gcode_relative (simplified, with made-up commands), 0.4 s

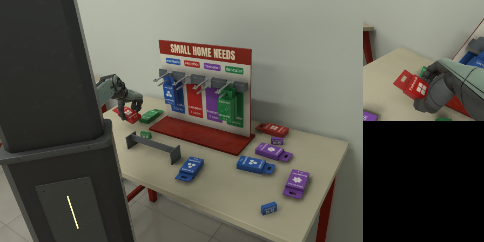R 549 -160 849, 23 13 -96, 68 -73 7, 52, tips 20 18 148, 31 89 150, 8 89 150, -13 51 68. Base. Camera -857 -204 1522, 87 -12 -47, -18 -98 -9

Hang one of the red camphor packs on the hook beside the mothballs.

G91 G1 X-15.4 Y-21.6 Z4.9 A6.2 B-10.5 C-7.5 S37.3
